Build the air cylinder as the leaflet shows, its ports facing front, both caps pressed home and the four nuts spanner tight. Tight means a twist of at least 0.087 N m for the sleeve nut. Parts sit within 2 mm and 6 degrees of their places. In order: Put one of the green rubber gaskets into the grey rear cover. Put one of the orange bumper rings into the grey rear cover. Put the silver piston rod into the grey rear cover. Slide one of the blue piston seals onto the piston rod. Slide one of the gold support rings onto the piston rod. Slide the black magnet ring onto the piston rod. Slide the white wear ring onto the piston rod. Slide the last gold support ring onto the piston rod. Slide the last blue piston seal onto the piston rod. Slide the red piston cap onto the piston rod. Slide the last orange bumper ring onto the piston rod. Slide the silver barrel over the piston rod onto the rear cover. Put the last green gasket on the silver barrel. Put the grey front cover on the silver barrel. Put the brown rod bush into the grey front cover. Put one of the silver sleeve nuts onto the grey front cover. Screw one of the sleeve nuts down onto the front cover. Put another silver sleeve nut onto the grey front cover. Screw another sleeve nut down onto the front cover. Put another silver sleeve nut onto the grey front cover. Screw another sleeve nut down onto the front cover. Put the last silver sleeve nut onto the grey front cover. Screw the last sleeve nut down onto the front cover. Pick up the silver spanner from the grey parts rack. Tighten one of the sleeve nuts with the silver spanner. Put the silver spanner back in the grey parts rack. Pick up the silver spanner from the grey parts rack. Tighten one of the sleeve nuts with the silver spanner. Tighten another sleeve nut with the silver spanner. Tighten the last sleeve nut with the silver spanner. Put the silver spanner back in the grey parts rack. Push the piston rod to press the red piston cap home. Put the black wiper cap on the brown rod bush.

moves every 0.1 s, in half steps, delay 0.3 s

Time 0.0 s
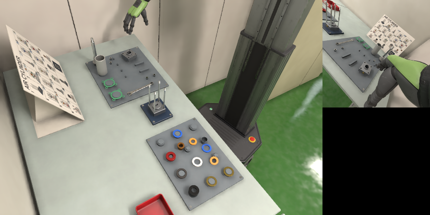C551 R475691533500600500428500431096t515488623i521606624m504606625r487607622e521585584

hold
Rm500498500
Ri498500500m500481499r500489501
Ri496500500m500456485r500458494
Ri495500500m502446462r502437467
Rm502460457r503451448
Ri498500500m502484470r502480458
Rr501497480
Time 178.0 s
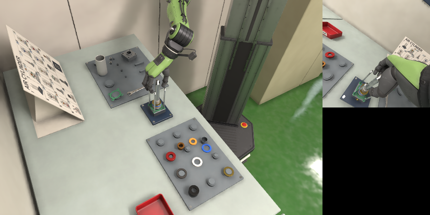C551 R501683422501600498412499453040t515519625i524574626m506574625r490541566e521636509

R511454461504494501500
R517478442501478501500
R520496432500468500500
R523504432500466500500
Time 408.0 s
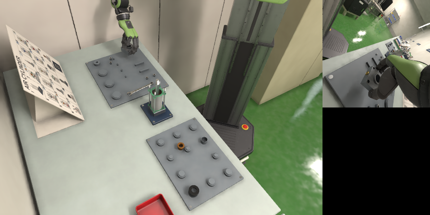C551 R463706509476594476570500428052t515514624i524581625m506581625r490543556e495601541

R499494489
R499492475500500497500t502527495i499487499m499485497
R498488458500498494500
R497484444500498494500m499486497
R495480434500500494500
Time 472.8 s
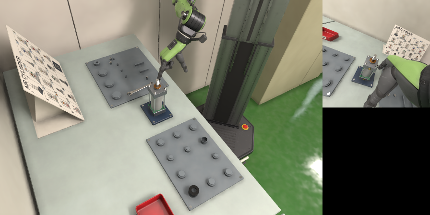C551 R516681438512598487406506465071t515487623i514603624m506544574r490541566e529647527

Ri501503499
R500500497
R494500495499500501500
R488500492
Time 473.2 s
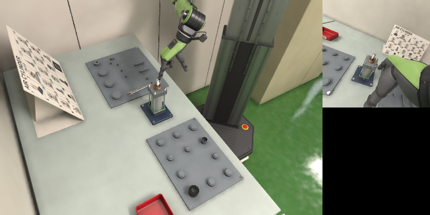C551 R516681439512598487406506465071t516488623i515603625m506544574r490541566e529647527

R491500492
R498500493
hold
Ri501503499
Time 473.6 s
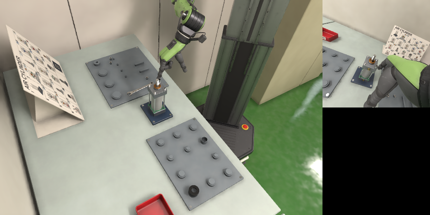C551 R514681437511598486406505465071t516488623i515604624m506544574r490541566e528647526

Ri501503499
Ri501503499
Ri501503499
R503498500
Ri502503499
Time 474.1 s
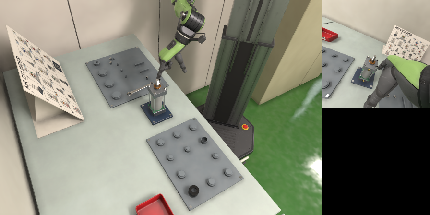C551 R514681437511598486406506465072t516488623i514605624m506544574r490541566e528647526

R503500500
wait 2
R503500500
hold
R503500500
hold
Ri502501500
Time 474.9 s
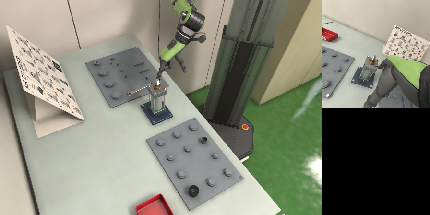C551 R515681437511598486406506465073t515487623i515607623m506544574r490541566e528647526

hold
hold
R504500498
Ri501499500
Ri501498501
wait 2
R506500500500498500500i501497501
hold
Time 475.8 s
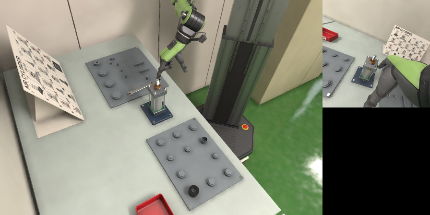C551 R515681437512598486406506465073t515487623i515608623m506544574r490541566e529647526

Ri502496501
Ri502496502
hold
Ri502496502
